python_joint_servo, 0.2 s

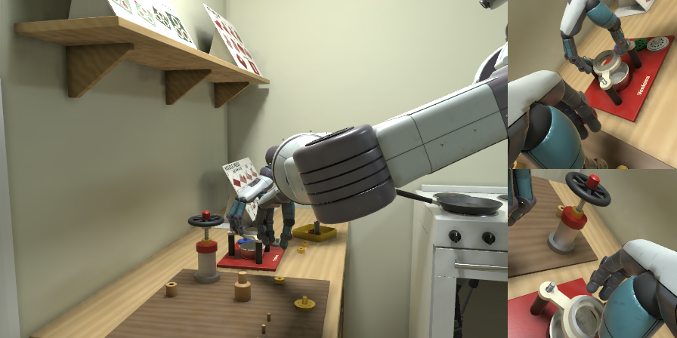R joints 77 43 -72 89 74 -49 -6, 776 -131 109, 0 2 -100, 67 74 2, 69, tips 21 12 153, 34 102 155, 9 103 154. L joints 81 43 -84 116 40 -63 52, 640 32 128, 0 0 -100, -89 46 0, 37, tips 21 -29 153, 33 -87 154, 9 -87 154. Torso joints 525. Base. Camera 281 1089 457, 37 -92 -12, -93 -37 -1
right.servo_j([1.349, 0.749, -1.259, 1.551, 1.291, -0.862, -0.105])
right.gripper.move(0.069)
right.move_thumb(0.021, 0.012, 0.153)
right.move_index(0.034, 0.102, 0.155)
right.move_middle(0.009, 0.103, 0.154)
left.servo_j([1.418, 0.753, -1.468, 2.018, 0.704, -1.091, 0.915])
left.gripper.move(0.037)
left.move_thumb(0.021, -0.029, 0.153)
left.move_index(0.033, -0.087, 0.154)
left.move_middle(0.009, -0.087, 0.154)
torso.move(0.525)
base.move(0.000, 0.000, 0.000)

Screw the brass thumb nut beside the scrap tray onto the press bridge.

right.gripper.move(0.073)
right.move_thumb(0.021, 0.011, 0.153)
right.move_index(0.034, 0.105, 0.155)
right.move_middle(0.009, 0.105, 0.154)
left.move_index(0.033, -0.087, 0.155)
left.move_middle(0.009, -0.086, 0.154)
